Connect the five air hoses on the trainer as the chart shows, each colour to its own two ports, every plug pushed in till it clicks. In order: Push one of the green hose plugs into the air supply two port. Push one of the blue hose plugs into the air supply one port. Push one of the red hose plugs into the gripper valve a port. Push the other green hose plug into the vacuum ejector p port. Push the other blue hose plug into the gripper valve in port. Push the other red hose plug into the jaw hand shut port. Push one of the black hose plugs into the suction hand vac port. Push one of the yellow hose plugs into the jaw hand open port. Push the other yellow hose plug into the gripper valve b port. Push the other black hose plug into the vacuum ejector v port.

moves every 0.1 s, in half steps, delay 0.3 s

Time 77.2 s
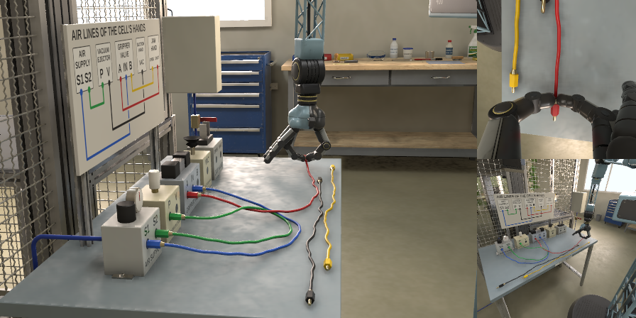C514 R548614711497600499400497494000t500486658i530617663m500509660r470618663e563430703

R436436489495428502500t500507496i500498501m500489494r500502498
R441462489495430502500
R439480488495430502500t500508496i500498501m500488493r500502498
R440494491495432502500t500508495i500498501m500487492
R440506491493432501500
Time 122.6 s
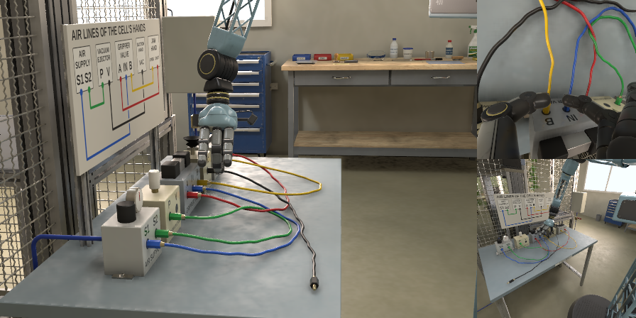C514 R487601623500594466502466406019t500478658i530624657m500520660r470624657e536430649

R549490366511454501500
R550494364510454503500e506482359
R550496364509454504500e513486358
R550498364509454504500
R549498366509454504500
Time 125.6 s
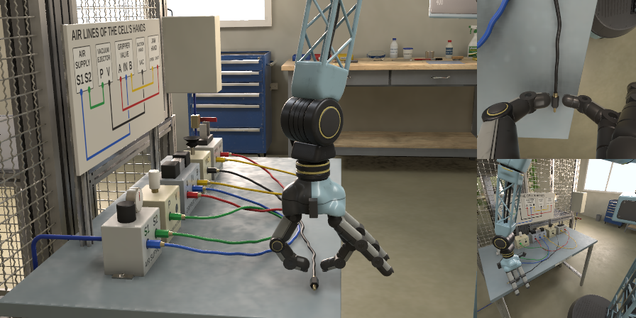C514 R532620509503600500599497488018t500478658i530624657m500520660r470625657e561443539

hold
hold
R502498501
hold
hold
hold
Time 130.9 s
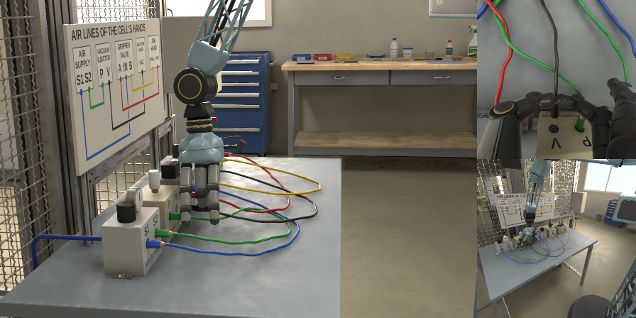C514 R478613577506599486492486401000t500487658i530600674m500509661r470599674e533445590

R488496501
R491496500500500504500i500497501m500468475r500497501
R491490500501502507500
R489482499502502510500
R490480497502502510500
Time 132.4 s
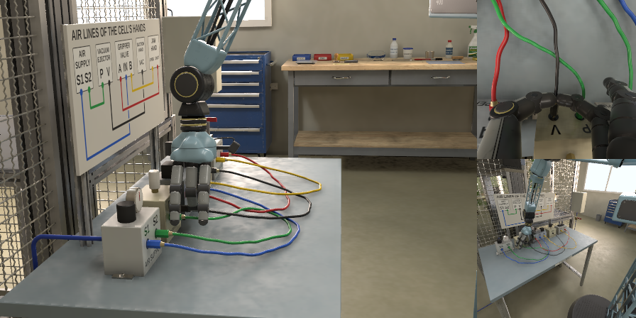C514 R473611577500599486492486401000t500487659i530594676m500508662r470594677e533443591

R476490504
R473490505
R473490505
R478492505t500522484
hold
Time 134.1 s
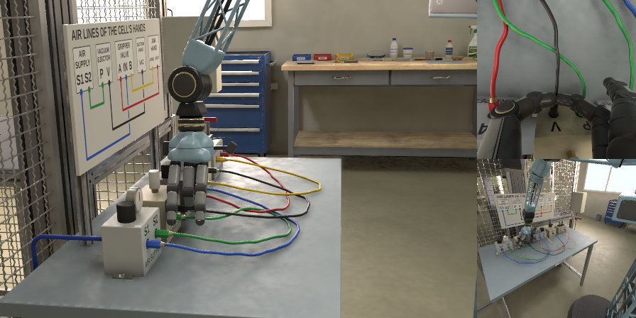C514 R472611577499599486492486401000t500488660i530594676m500509662r470594677e533443591

hold
R502498501
R497498501t500512490i500508496m500479483r500508496
R493498501t500493497i500517491m500505494r500517491
Rt500478498i500522487m500524498r500528482
R496498500t500475499i500522485m500528499
R502498501t500478501i500515488
R506498501t500490500m500510500r500505495
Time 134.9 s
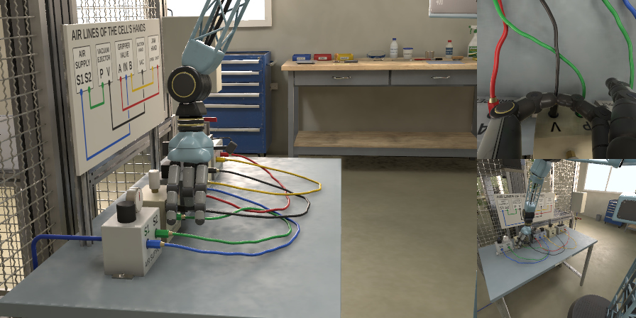C514 R471611577499599486492486401002t500485658i530605671m500510659r470606671e533444591

R509486500m500502500
R515472501r500502498e508468493
R522456500i500501499
R533450500503500499500i500501500
R544442497505502498500
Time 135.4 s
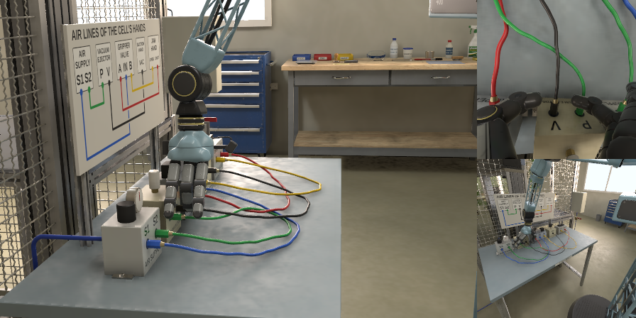C514 R472609577499599486492486401049t500463657i530624657m500535660r470623658e534440591

R554436493507500499500
R566430487508500497500
R571428486510500498500
R573426486511500496500
R573428486512500497500e561422438
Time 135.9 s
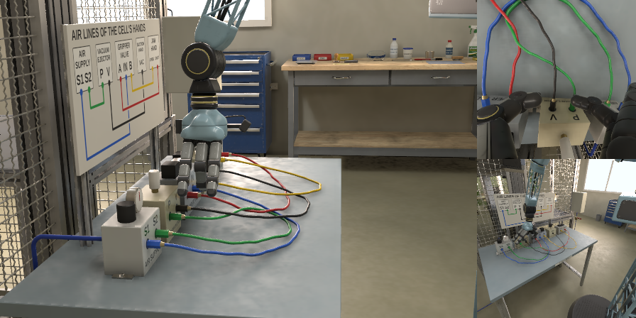C514 R483595576498599489492489401049t500463658i530625657m500535660r470625657e540422586

R566434487510500498500e560432440
R557444488508500497500e554444448
R541460493506500496500
R527474495505500498500
R512488499
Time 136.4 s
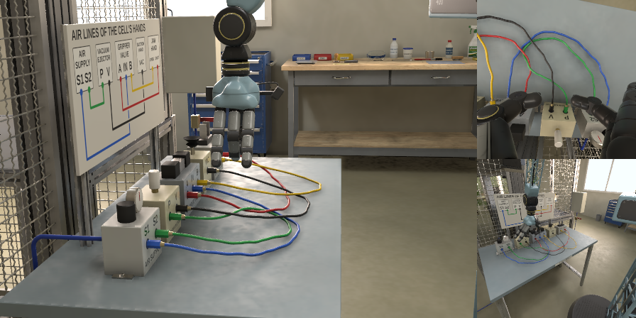C514 R500577573499600497492497400049t500463658i530625657m500535660r470625657e554403574

hold
R500500500
hold
hold
hold
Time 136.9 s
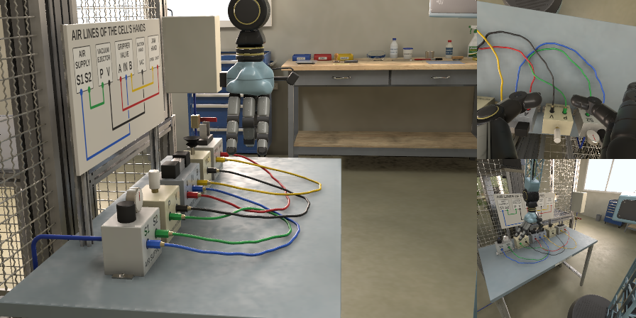C514 R505572573500600500491500400049t500463658i530625657m500535660r470625657e558399571

hold
hold
hold
hold
hold
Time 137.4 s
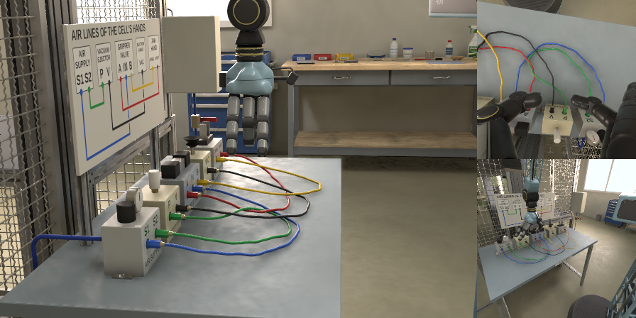C514 R505572572500600500492500400049t500463658i530625657m500535660r470625657e558399571

hold
hold
hold
hold
hold
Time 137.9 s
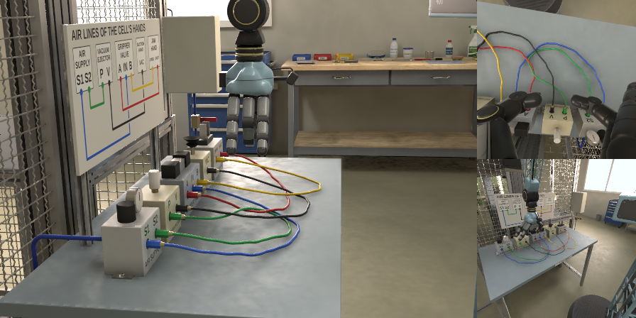C514 R505572572500600500492500400049t500463658i530625657m500535660r470625657e558399571

done
